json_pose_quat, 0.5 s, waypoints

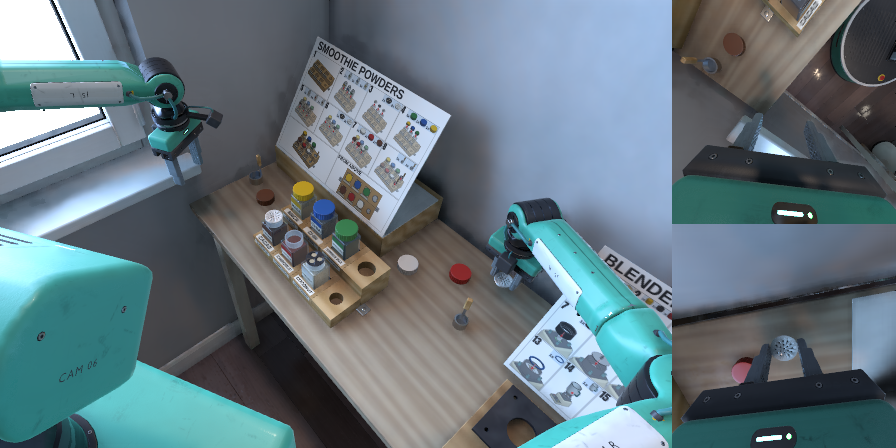R 704 -387 844, 9 -5 -99, -49 -87 0, 39. L 615 328 991, 0 0 -100, -100 -1 0, 62. Base. Camera 64 -219 1624, 62 22 -75, 36 -93 2
{"right": {"position": [0.704, -0.387, 0.844], "rotation": [0.012, 0.966, -0.253, 0.050], "gripper": 0.039}, "left": {"position": [0.615, 0.328, 0.991], "rotation": [0.001, 0.712, -0.702, 0.002], "gripper": 0.062}, "base": [0.000, 0.000, 0.000]}

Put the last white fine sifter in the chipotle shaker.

{"right": {"position": [0.673, -0.344, 0.920], "gripper": 0.036}, "left": {"position": [0.615, 0.329, 0.991]}, "base": [0.000, 0.000, 0.001]}
